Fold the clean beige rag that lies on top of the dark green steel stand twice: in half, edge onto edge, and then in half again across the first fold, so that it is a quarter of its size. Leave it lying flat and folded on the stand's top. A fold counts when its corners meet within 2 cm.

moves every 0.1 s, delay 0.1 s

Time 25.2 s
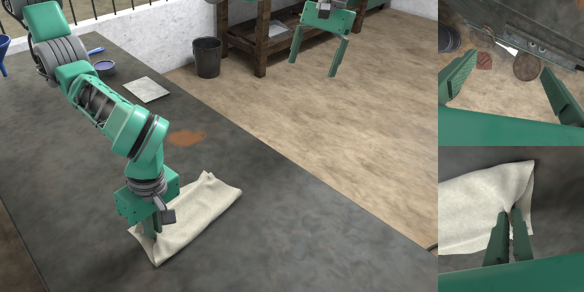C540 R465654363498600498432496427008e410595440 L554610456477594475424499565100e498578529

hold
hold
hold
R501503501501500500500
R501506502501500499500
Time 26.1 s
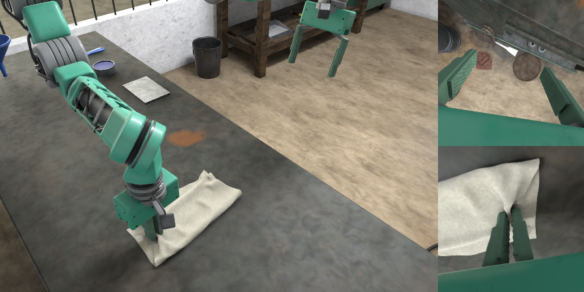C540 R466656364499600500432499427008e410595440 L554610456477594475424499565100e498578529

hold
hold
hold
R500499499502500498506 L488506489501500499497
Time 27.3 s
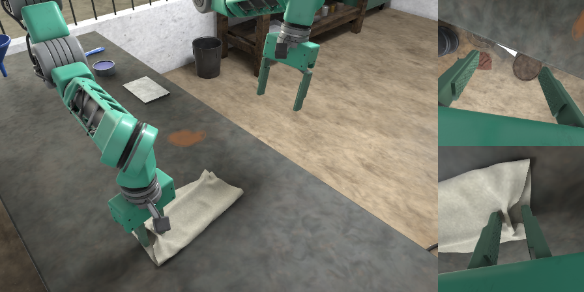C540 R465655363502600503432504427031e410595439 L531621434485598484425499566093e493584522

R498485497498500501500 L463517465503500496496
R498483498498500502500 L462517465503501496500
R499485499499500502497 L462518465504501497500e493494473
R500490499 L463517465504501497500e493491472
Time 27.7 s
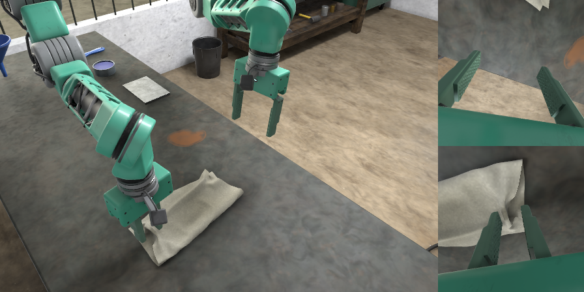C540 R464649362501600501432501426030e410594439 L515629419491599490426500567089e491584513

L463517465503501496496e491490470
L463517466503500496500
L463516466503500496500
L468514469503501497500
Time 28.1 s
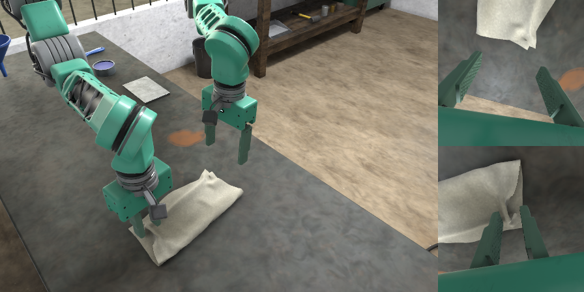C540 R464647362500600500432500426027e410594439 L497637403497600497426500567085e486578496

L474512475502501498500
L485507486501500499500
hold
hold
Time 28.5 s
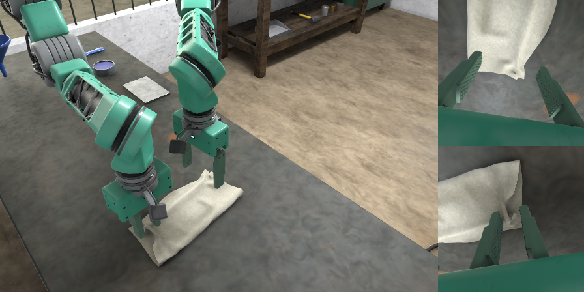C540 R463647361500600500432500426027e410593439 L488641394500600500427500568085e483574489

hold
hold
hold
R500500500500489500505
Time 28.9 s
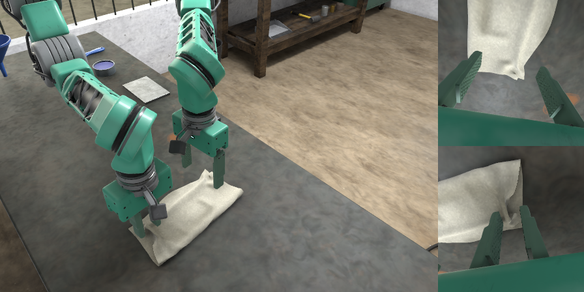C540 R464647362500600500432500426027e410593439 L489641394500600500427500568085e484575489

R500500500500476500514
R500500500500462500500
R500500500500453500523
R500500500500447500500
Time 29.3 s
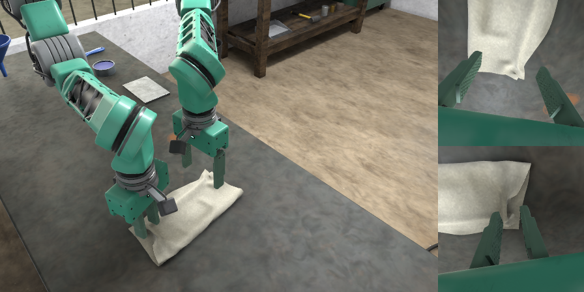C540 R464647362500600500457500409027e410593439 L489641394500600500427500568085e484575489

R500500500500444500528
R501499500500446500500
R500500500500449500516
R500500500500458500500
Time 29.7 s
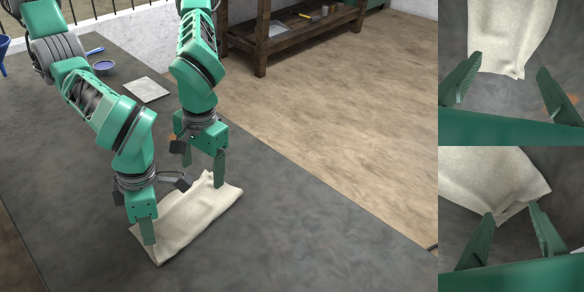C540 R464647362500600500541500409061e410592439 L489641394500600500427500568085e484575489

R499501499500467500500
R499503495500482500500
R498508491
R498512490 L500500499
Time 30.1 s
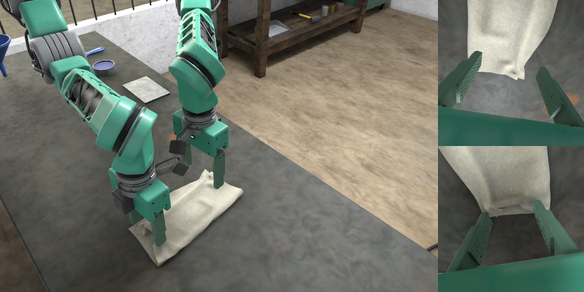C540 R463648360500600500573501432064e410591438 L489641394500600500427500568085e484575489

R498515493500500500500
R499514496
R499511499500500500505
R499506500
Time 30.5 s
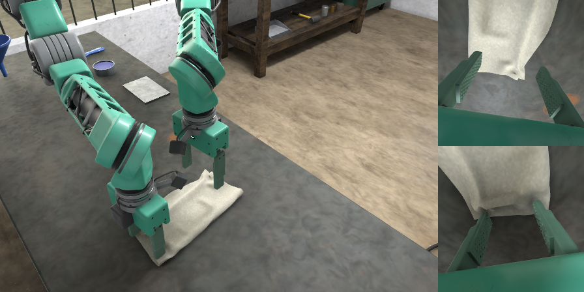C540 R463653358499600501574501432064e411591436 L489641394500600500427500568085e484575489

R498502501500500500512
hold
R498501502500500500516
R498502502
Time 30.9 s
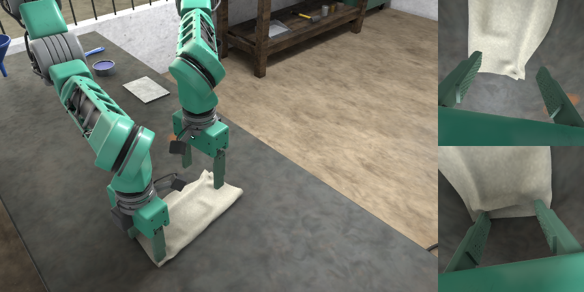C540 R463653358500600500574500432075e410592437 L489641394500600500427500568085e484574489

R497503504500501501510
R496503504
R496503505
R496503505
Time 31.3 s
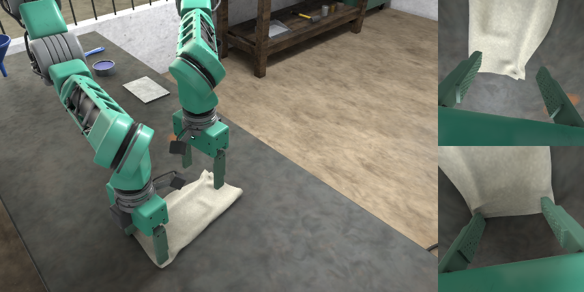C540 R462653358500600500573500432088e410592437 L489641394500600500427500568085e484574489

R496503505
R496503505
hold
R498503503
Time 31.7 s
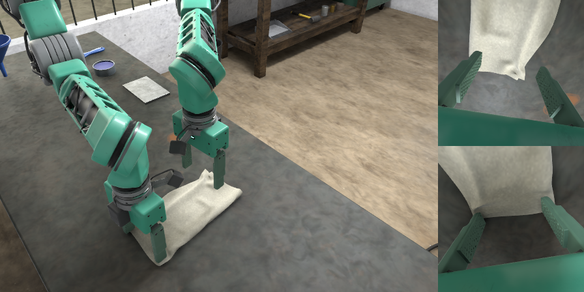C540 R461653359500600500573500432089e409592438 L489641394500600500427500568085e484575489

hold
hold
L497509497500500499490
L494518493500500499488
L493525493
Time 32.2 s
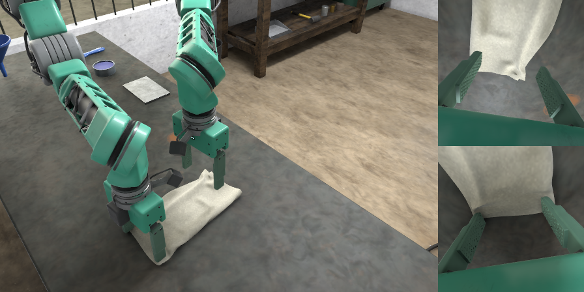C540 R461653359500600500573500432089e409592439 L488642394500600500427500568085e483574488

L495525495499500500500
L498523498
L499517499499500500503
L501508499
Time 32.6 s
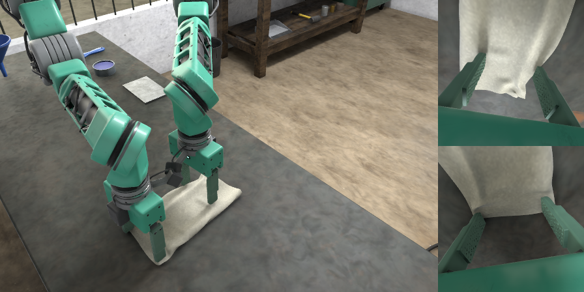C540 R461653359500600500573500432089e409592439 L486652391501600500427501568073e483574485

L501504500500500500508
hold
L501504502500500500508
L501504502
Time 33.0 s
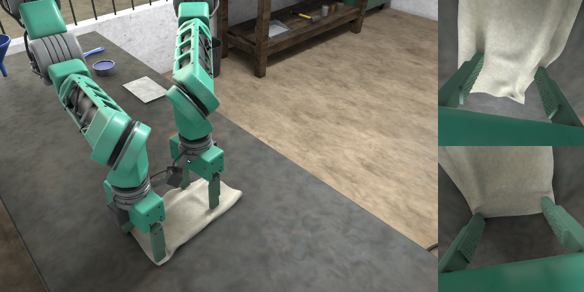C540 R461653359500600500573500432089e409592439 L487653390501600499426501568080e483574484

hold
L502504502
hold
hold
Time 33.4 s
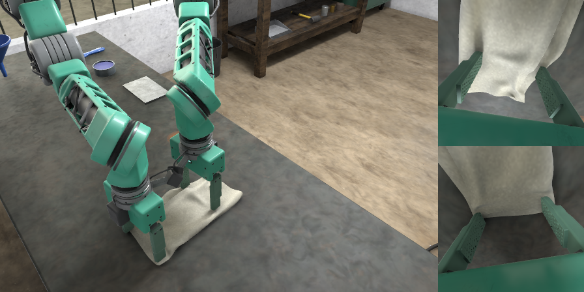C540 R461653359500600500573500432089e409593439 L487653390500600499426501568084e483574484

L501505502
hold
hold
hold
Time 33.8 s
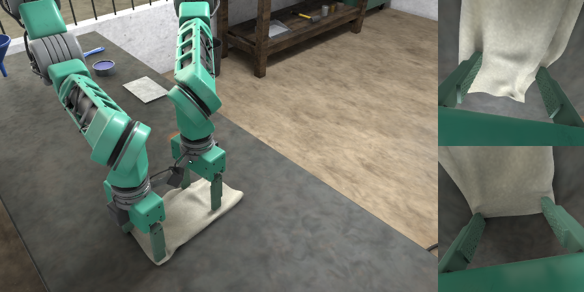C540 R461653359500600500573500432089e409592439 L487653390500600499426501568083e483573484

R499492503 L501491504
R500481503500500500490 L502477505501500500504
R506474504 L506460506
R511475504500502500484 L511453509500500501505
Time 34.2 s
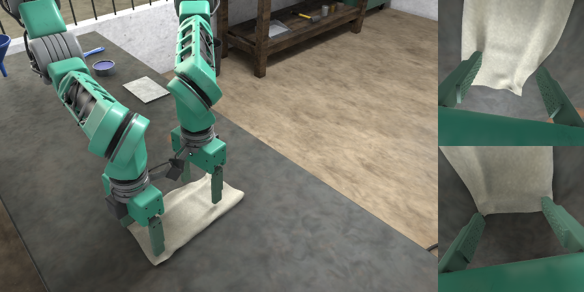C540 R461648360500600500573500432089e409592439 L488647391500600500426500568084e483574485

R509485504501511500500 L518453517499500501500
R504494503501523500471 L523458524499500502507
R500500502500537500500 L528464529499500503500
R500500500500547500468 L532469531498500503500
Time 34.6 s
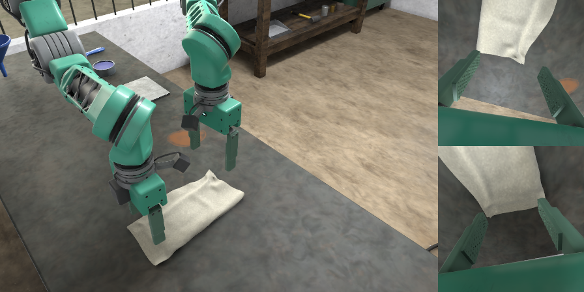C540 R464643362500600500556500417074e410591438 L495628398498600497426500568091e486575492

R501500500500553500500 L534474534498499503500e511503528
R500500500500555500472 L535479535497499504503e510502528
R500501500500554500500 L536483535497500504500e509502528
R500501500500551500483 L537486536497500504500
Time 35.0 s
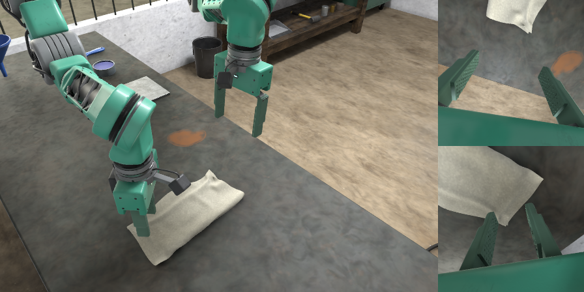C540 R464642362500600500484500401038e410592438 L510618412493599493426500567094e490577504

R500500500500543500500 L538487536497499504500
R500500500500532500500 L538489537497499504500
R500500500500518500500 L538491537496499504500
L538493537496499504504
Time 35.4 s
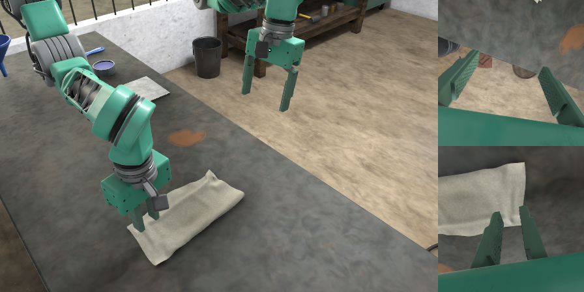C540 R464643362500600500434500425026e410593438 L525613427488598487425499567094e493579515

L539495537496499504500
L538496537496500504505
L537497537496500504500
L537497536496499504506
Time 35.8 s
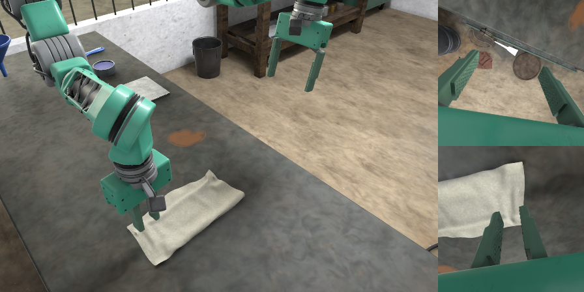C540 R464642362500600500432500426026e410593438 L541611443482596480425499566094e495579524

Re500501500 L535498533496499504500e507494510
L529499528497500503500
L517500517498500502500
L506500506
